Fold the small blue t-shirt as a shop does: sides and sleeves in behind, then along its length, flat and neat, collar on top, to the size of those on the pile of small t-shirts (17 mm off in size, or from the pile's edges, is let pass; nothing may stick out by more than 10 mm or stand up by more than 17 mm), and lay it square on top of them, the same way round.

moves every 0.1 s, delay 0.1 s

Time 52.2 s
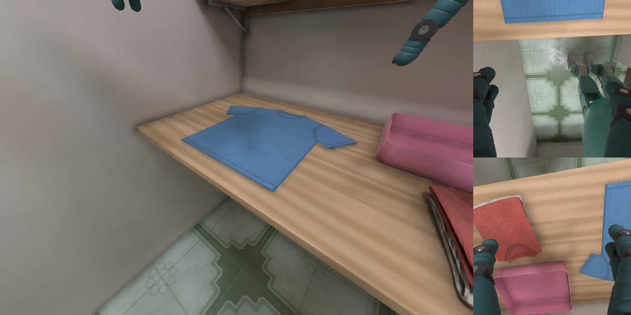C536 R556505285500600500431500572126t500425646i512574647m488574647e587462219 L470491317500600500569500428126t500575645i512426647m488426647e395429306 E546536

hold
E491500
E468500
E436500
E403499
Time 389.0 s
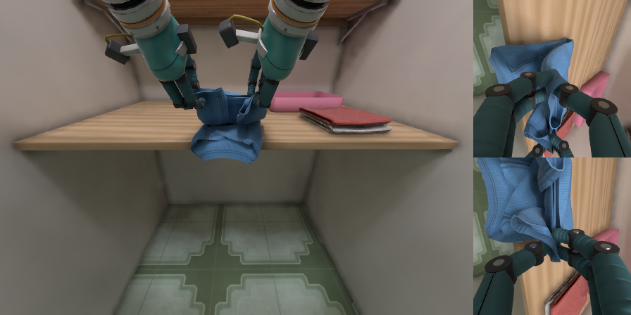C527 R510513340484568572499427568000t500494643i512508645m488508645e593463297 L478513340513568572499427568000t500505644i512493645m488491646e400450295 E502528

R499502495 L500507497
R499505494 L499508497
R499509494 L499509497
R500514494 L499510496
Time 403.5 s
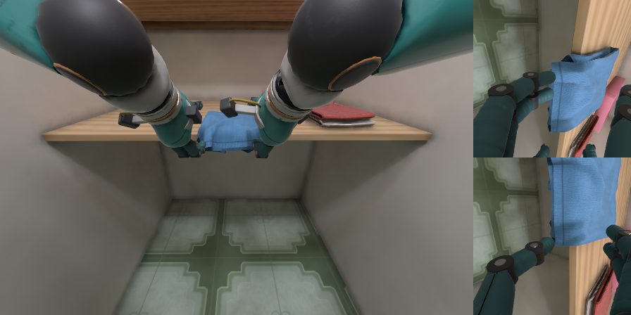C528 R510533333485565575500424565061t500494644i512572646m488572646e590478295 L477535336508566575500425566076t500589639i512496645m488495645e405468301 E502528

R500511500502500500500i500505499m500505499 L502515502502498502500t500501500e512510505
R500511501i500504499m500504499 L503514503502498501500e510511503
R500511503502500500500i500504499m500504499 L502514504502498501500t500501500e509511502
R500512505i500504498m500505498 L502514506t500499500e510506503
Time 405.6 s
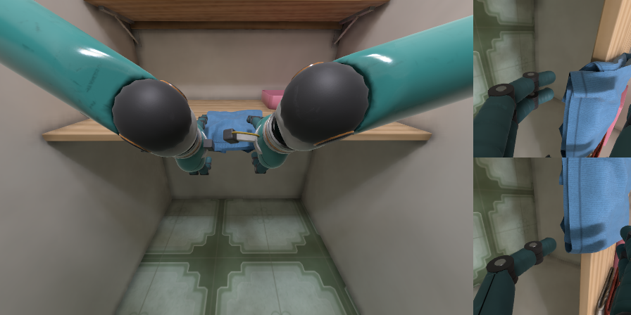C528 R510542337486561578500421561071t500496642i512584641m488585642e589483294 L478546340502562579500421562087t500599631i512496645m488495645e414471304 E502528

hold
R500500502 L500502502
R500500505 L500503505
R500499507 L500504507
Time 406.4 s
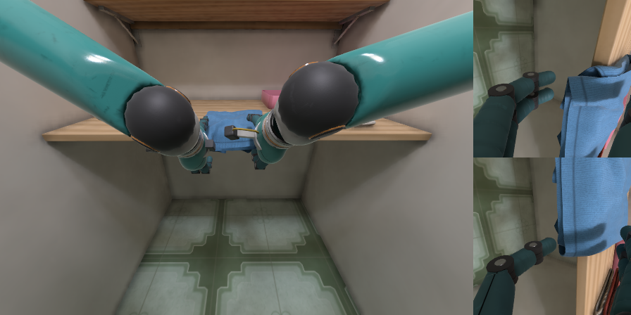C528 R510541341486561578500421561071t500496642i512584641m488585642e589482295 L478548345502562579500421562085t500598632i512496645m488495645e414472304 E502528

R500501508 L500499511
R500499508 L500499512e501495501
R500500508 L500500511e502496501
R500500507 L500500509e501497500
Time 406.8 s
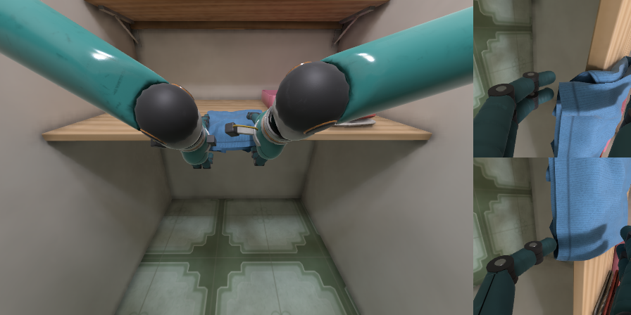C528 R510541344486561578500421561071t500496642i512584641m488585642e589481295 L478547350502562579500421562085t500598632i512496645m488495645e415471304 E502528

R500500504 L500500507
R500501502 L500500503
hold
hold
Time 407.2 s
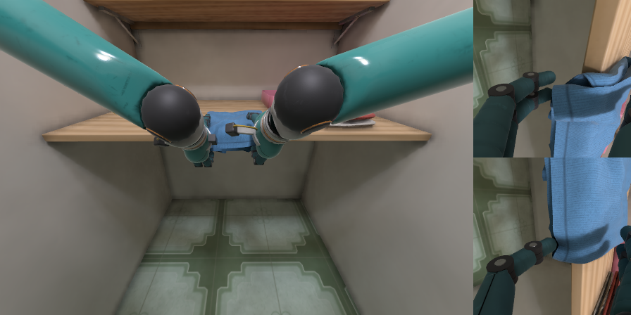C528 R510542346486561578500421561071t500496642i512584641m488585642e589481295 L478548352502562579500421562085t500598632i512496645m488495645e415471304 E502528

hold
Ri500505497m500507496
Ri500509494m500509494
Ri500509494m500509494
Ri500507496m500507495
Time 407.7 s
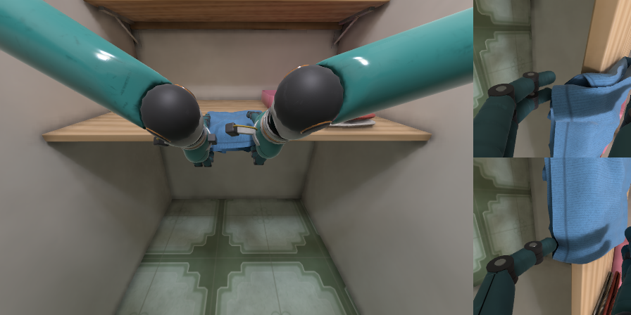C528 R510542346486561578500421561078t500496642i512591637m488592637e589481295 L478548352502562579500421562085t500598632i512496645m488495645e415471304 E502528

Ri500504498m500506496
Ri500503498m500504497
Rt500501499i500503497
Ri500503498m500501499
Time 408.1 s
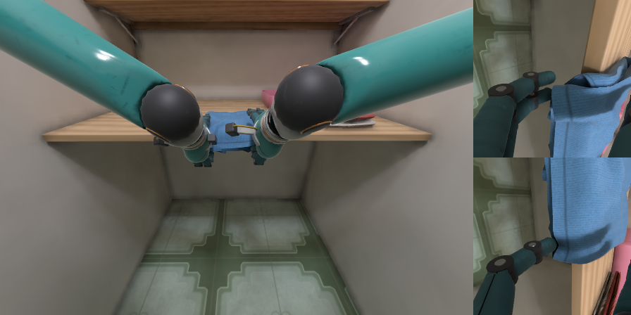C528 R510542346486561578500421561083t500496642i512595635m488598633e589481295 L478548352502562579500421562085t500598632i512496645m488495645e415471304 E502528

hold
Rt500501499
Rt500501499
hold
Rt500501499
hold
R500501498
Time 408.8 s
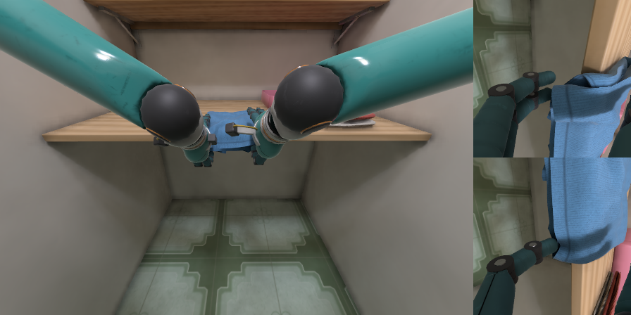C528 R510542346486561578500421561083t500498640i512598633m488598633e589481295 L478548352502562579500421562085t500598632i512496645m488495645e415471304 E502528

R500503496
R500504495
R500505496
R500506498
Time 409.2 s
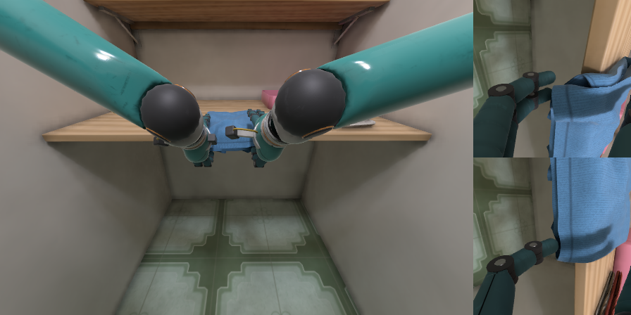C528 R510543345485561578500421561083t500498640i512598633m488598633e589482295 L478548352502562579500421562085t500598632i512496645m488495645e415471304 E502528

R500507501
R500506502
R500504503
R499502504
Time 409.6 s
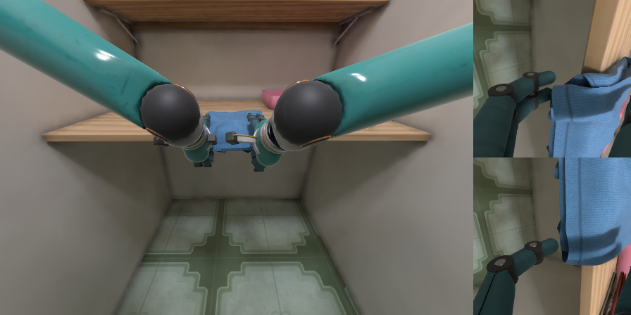C528 R510546345486561578500421561083t500498640i512598633m488598633e589484294 L478548352502562579500421562085t500598632i512496645m488495645e415471304 E502528

R499501505
R500500505
R500499505
hold
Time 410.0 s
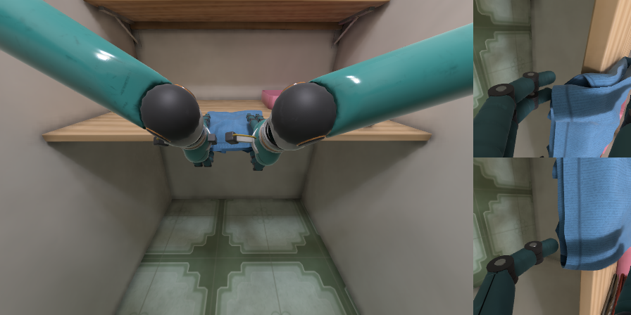C528 R510546347486561578500421561083t500498640i512598633m488598633e588484294 L478548352502562579500421562086t500598632i512496645m488495645e415471304 E502528

hold
hold
R500500501 L500500501
R500500503 L501499501
R500500503 L501498501
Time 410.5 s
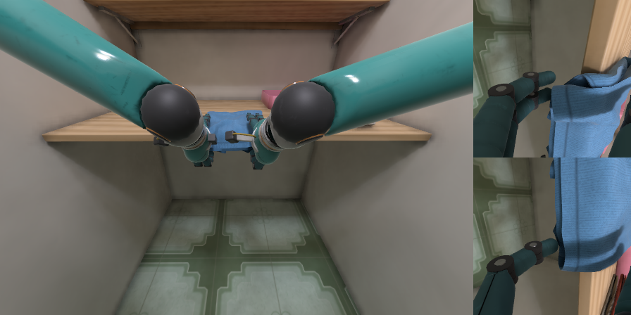C528 R510546348486561578500421561083t500498640i512598633m488598633e588484295 L478548352502562579500421562086t500598632i512496645m488495645e415471304 E502528

R500500503 L500497500
R500499502 L499497500
R500497502 L500496501
R500495501e500494502 L501495501
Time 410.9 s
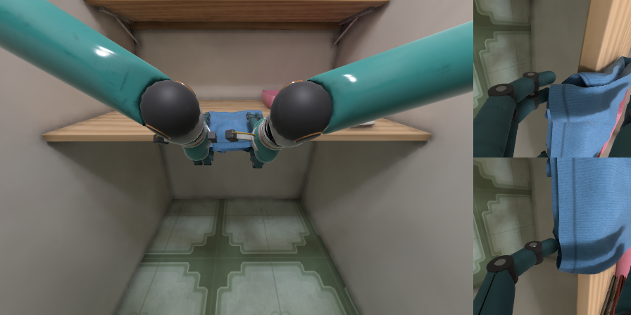C528 R510546349486561578500421561083t500498640i512598633m488598633e588484295 L478547352502562579500421562086t500598632i512496645m488495645e415470304 E502528

R501494500e501493502 L501494500
R501494499 L500494498
R500494499 L500493497
R499494499 L500493495
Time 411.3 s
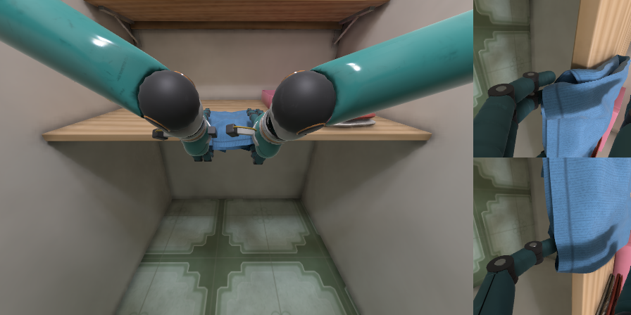C528 R510543349486561578500421561083t500498640i512598633m488598633e588481295 L479544352502562579500421562086t500598632i512496645m488495645e414468305 E502528

R499494499 L500493494
R500493498 L499493493
R501493497 L499492493
R501493497 L500492493
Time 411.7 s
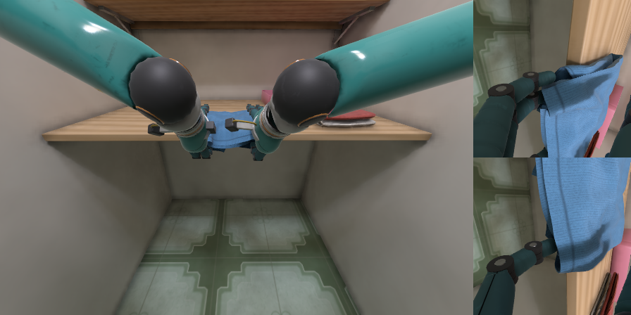C528 R510540348485561578500421561083t500498640i512598633m488598633e589480295 L478540349502562578500421562086t500598632i512496645m488495645e413466304 E502528

R500493497 L500491494e500492500
R500493497 L501491495
R500493497 L501492496
R500493498 L501493497
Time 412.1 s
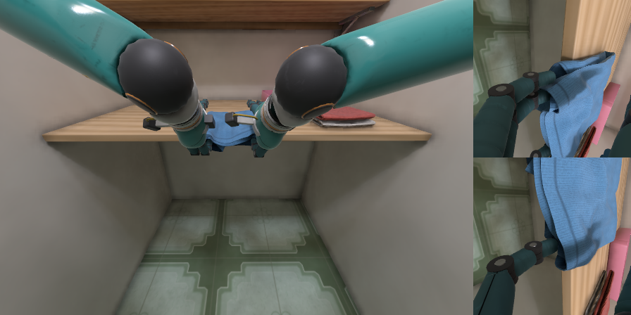C528 R510537347486561578500421561083t500498640i512598633m488598633e589479295 L479537346502562579500421562086t500598632i512496645m488495645e413464304 E502528

R500493498 L500493498
R500494498 L500493498
R500494499 L501494498
hold
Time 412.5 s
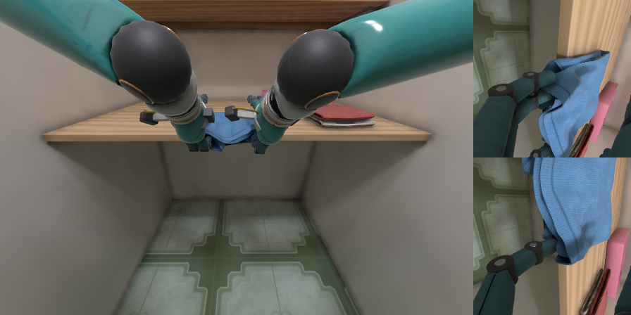C528 R510535346486561578500421561083t500498640i512598633m488598633e590477295 L479534345502562579500421562086t500598632i512496645m488495645e412462304 E502528

hold
hold
hold
R499498499e499495502 L499498500
R499496500 L499496500
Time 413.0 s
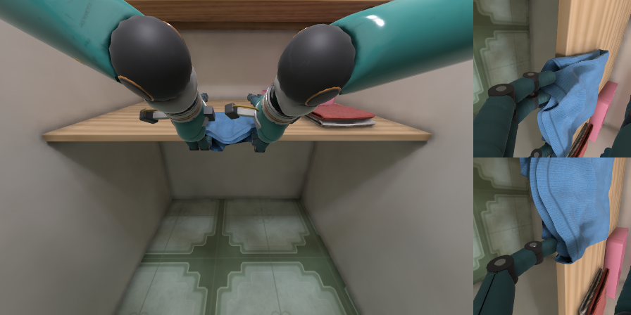C528 R510534346485561578500421561083t500498640i512598633m488598633e590476296 L479533345502562579500421562086t500598632i512496645m488495645e412462304 E502528

R500494501 L499494501
R501493502 L499493501
R500494502 L499494501
R500496501 L499496501
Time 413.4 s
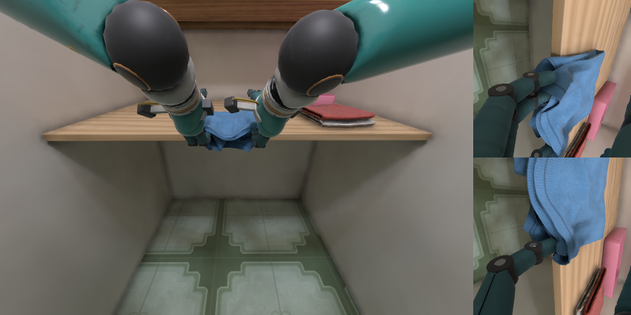C528 R510531346486561578500421561083t500498640i512598633m488598633e590474296 L478531345502562579500421562086t500598632i512496645m488495645e411460304 E502528

R500498501
L500499500
hold
hold
hold
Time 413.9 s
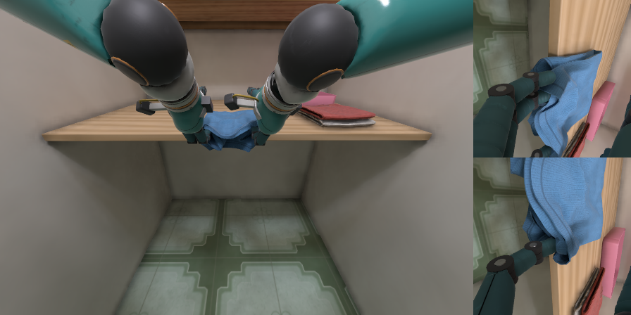C528 R510530347486561578500421561083t500498640i512598633m488598633e590473296 L478530346502562579500421562086t500598632i512496645m488495645e411460304 E502528

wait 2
Lt500488508
Lt500489508
Lt500489508
Lt500489507
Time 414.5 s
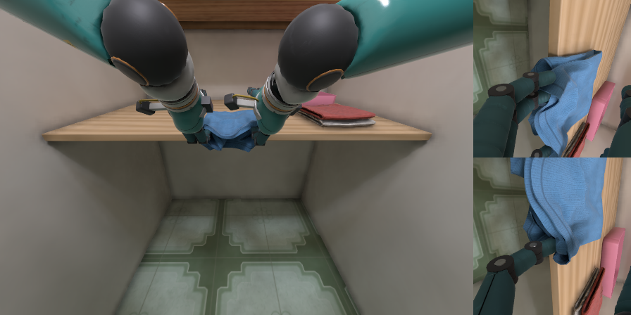C528 R510530346486561578500421561083t500498640i512598633m488598633e590474296 L478530346502562579500421562076t500589639i512496645m488495645e411460304 E502528

Lt500488507
Lt500486507
Lt500485507
Lt500485506
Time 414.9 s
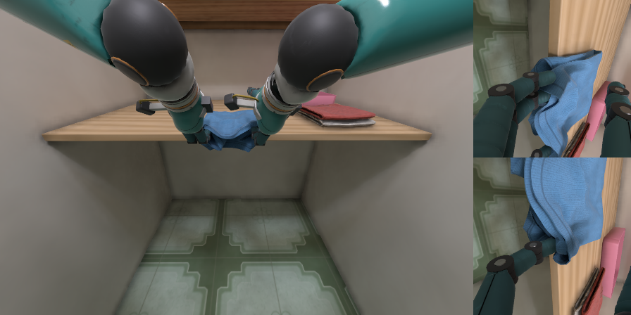C528 R510530346486561578500421561083t500498640i512598633m488598633e590474296 L478530346502562579500421562063t500575647i512496645m488495645e411460304 E502528

Lt500484505
Lt500484505
Lt500484504
Lt500484503
